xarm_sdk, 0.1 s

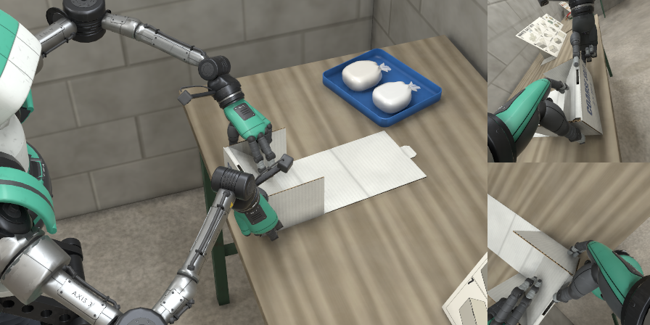R 541 -71 77, 17 84 -51, 30 -54 -78, 91, tips 16 -6 124, 23 99 125, 7 100 125, -10 40 66, -21 39 60. L 552 58 77, 0 -19 -98, -43 89 -17, 96, tips 15 12 123, 23 -105 124, 6 -105 125, -10 -40 66, -21 -39 59. Base. Camera 239 -1237 1253, 17 73 -66, 96 -27 -5
right.set_servo_cartesian([540.7, -71.4, 77.4, -123.2, -20.3, 1.1])
right.set_gripper_position(804)
right.move_thumb(15.6, -6.3, 124.2)
right.move_index(23.4, 98.6, 124.9)
right.move_middle(6.7, 100.4, 125.0)
right.move_ring(-10.2, 39.9, 66.0)
right.move_little(-21.1, 39.2, 59.6)
left.set_servo_cartesian([551.7, 58.0, 76.8, -170.3, -4.8, -154.7])
left.set_gripper_position(850)
left.move_thumb(14.7, 11.7, 123.1)
left.move_index(23.3, -105.4, 124.4)
left.move_middle(6.4, -105.0, 125.4)
left.move_ring(-9.9, -40.3, 65.9)
left.move_little(-21.0, -39.0, 59.2)
base.move(0.0, 0.0, 0.0)

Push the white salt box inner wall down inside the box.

right.set_servo_cartesian([540.4, -69.9, 69.2, -123.8, -19.9, 1.4])
right.set_gripper_position(670)
right.move_thumb(9.6, 16.1, 126.2)
right.move_index(23.4, 98.5, 124.9)
right.move_middle(5.8, 92.6, 125.9)
right.move_ring(-10.2, 39.7, 65.9)
right.move_little(-21.6, 39.2, 59.0)
left.set_servo_cartesian([551.2, 57.5, 73.8, -172.4, -5.2, -157.1])
left.move_thumb(15.7, 10.7, 123.1)
left.move_index(23.5, -105.6, 124.7)
left.move_middle(6.4, -105.2, 125.3)
left.move_ring(-9.8, -40.4, 65.5)
left.move_little(-21.1, -39.3, 59.3)
base.move(-0.1, 0.0, 0.0)
